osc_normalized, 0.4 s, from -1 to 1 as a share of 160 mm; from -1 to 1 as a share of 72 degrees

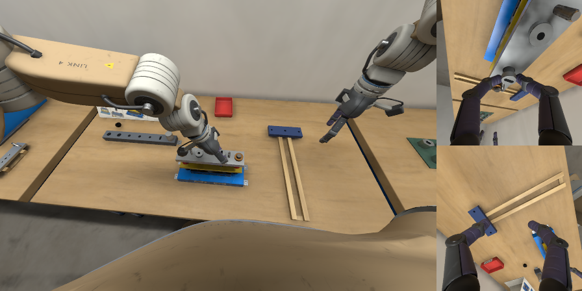R 329 -402 235, 0 0 -100, -71 70 0, 69, tips 0 -43 146, 0 42 147. L 336 -61 171, 10 -38 -92, 96 28 -2, 21, tips 0 19 146, 0 -19 146. Base. Head -9 56. Camera 89 -13 596, 55 -8 -83, -15 -99 0

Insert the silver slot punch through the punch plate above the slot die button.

[-0.002, 0.001, 0.001, 0.000, 0.000, 0.000, -0.09, 0.000, 0.000, 0.000, 0.000, 0.000, 0.000, -0.003, 0.001, -0.047, 0.000, 0.000, 0.000, 0.89, 0.000, 0.000, 0.000, 0.000, 0.000, 0.000, 0.000, 0.000, 0.000, 0.000, 0.000]
